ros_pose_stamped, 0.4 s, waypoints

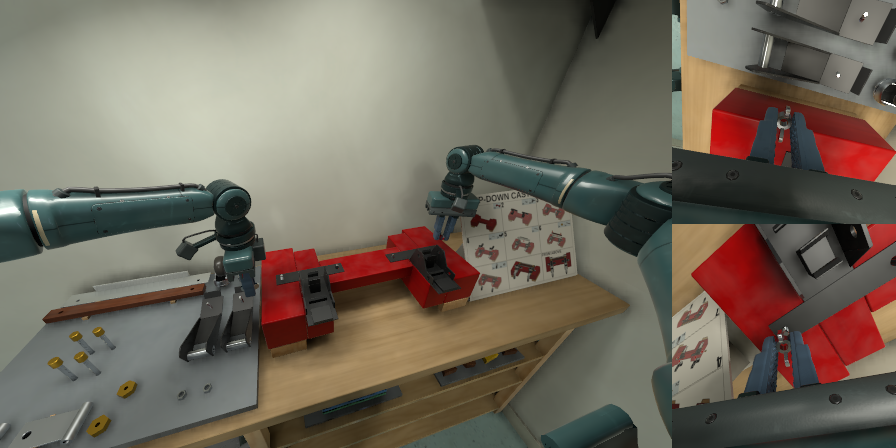R 536 -443 180, 2 1 -100, 36 93 1, 15. L 504 65 154, -1 1 -100, 100 4 -1, 15. Base. Head -15 31. Camera 116 -24 526, 83 -23 -52, -27 -96 0
right_pose: {position: {x: 0.5363, y: -0.4433, z: 0.1797}, orientation: {x: 0.182, y: 0.983, z: 0.005, w: 0.007}}
right_gripper: {position: 0.0150}
left_pose: {position: {x: 0.5039, y: 0.0647, z: 0.1540}, orientation: {x: -0.693, y: -0.721, z: -0.001, w: 0.007}}
left_gripper: {position: 0.0150}
base: {forward: 0.0000, left: 0.0000, turn_left: 0.000}
head: {pan: -0.269, tilt: 0.541}

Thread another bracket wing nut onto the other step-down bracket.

right_pose: {position: {x: 0.5363, y: -0.4433, z: 0.1796}, orientation: {x: 0.182, y: 0.983, z: 0.006, w: 0.007}}
right_gripper: {position: 0.0000}
left_pose: {position: {x: 0.5368, y: 0.0079, z: 0.1762}, orientation: {x: -0.690, y: -0.724, z: -0.003, w: 0.004}}
left_gripper: {position: 0.0000}
base: {forward: 0.0002, left: 0.0001, turn_left: 0.000}
